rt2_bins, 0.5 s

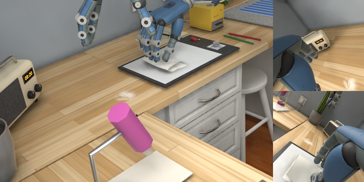R 696 -270 813, 25 26 -93, 65 66 36, 30, tips 26 46 198, 37 102 200, 7 102 200, -22 102 194. L 793 -1 1012, 0 0 -100, -100 0 0, 154, tips 27 17 196, 37 -167 198, 7 -168 200, -22 -169 194. Camera 619 1021 1368, 13 -87 -47, -99 -8 -11

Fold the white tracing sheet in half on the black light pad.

0 128 129 126 117 140 128 224 128 134 126 128 125 127 128 126 127 128 123 128 128 128 128 128 128 128 0 128 128 128 128 128 128 128 128 128 128 128 128
